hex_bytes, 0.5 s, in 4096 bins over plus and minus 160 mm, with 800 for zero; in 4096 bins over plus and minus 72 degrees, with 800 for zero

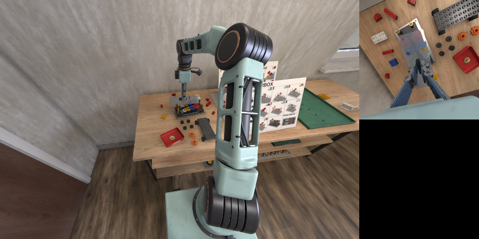R 26 467 621, 0 100 0, 5 0 -100, 11. Base. Head -8 48. Camera 604, 0 74 67, 100 0 0

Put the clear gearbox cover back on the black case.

9A480483E8028046D5FFD800800800800800
